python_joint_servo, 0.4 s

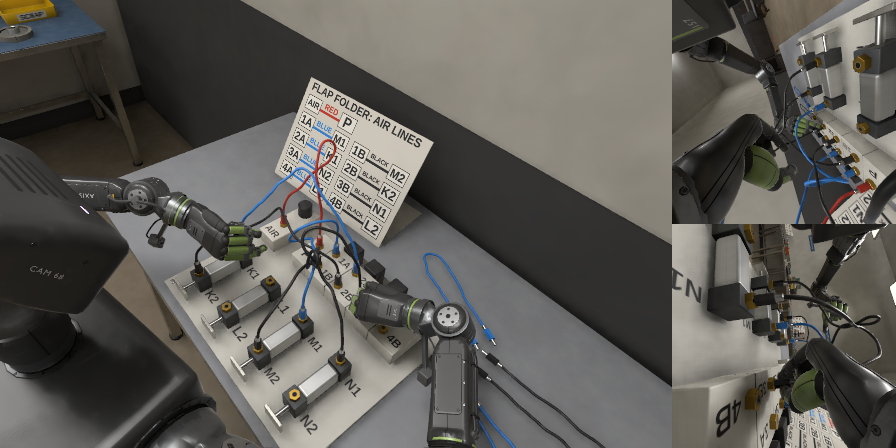R joints 39 39 -40 87 114 -70 -119, 480 -102 66, 41 59 -70, -61 74 27, 0, tips 5 38 121, 17 57 125, 6 45 62, -10 42 56, -22 42 51. L joints 35 72 -47 135 -77 23 69, 393 103 190, 81 -47 -34, 50 86 1, 11, tips 15 -28 124, 15 -66 125, 6 -43 74, -10 -40 66, -21 -39 60. Torso joints 419. Base. Camera 15 -342 826, 58 40 -71, 61 -79 6
right.servo_j([0.677, 0.689, -0.702, 1.513, 1.995, -1.230, -2.076])
right.gripper.move(0.000)
right.move_thumb(0.005, 0.038, 0.121)
right.move_index(0.017, 0.057, 0.125)
right.move_middle(0.006, 0.045, 0.062)
right.move_ring(-0.010, 0.042, 0.056)
right.move_little(-0.022, 0.042, 0.051)
left.servo_j([0.606, 1.250, -0.817, 2.356, -1.335, 0.402, 1.203])
left.gripper.move(0.011)
left.move_thumb(0.015, -0.028, 0.124)
left.move_index(0.015, -0.066, 0.125)
left.move_middle(0.006, -0.043, 0.074)
left.move_ring(-0.010, -0.040, 0.066)
left.move_little(-0.021, -0.039, 0.060)
torso.move(0.419)
base.move(0.000, 0.000, 0.000)

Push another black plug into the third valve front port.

right.servo_j([0.678, 0.681, -0.708, 1.496, 1.987, -1.234, -2.078])
right.move_thumb(0.019, 0.064, 0.110)
right.move_index(0.022, 0.027, 0.109)
right.move_middle(0.006, 0.044, 0.063)
right.move_ring(-0.010, 0.042, 0.057)
right.move_little(-0.021, 0.042, 0.051)
left.servo_j([0.607, 1.248, -0.817, 2.353, -1.334, 0.404, 1.203])
left.move_index(0.015, -0.065, 0.125)
left.move_middle(0.006, -0.044, 0.074)
